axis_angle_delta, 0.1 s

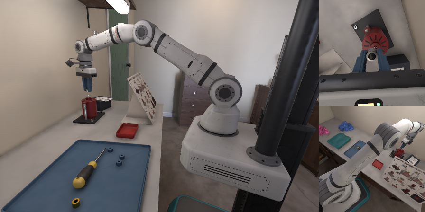R 775 6 966, 0 0 -100, 100 -6 0, 23. Base. Camera 85 629 1164, 35 -88 -31, -92 -38 6

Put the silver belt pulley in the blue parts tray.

position: -2.7 1.7 0.1; rotation: 0.02 0.05 1.00 0.8; gripper: 0.0
base: 0.0 0.0 0.0
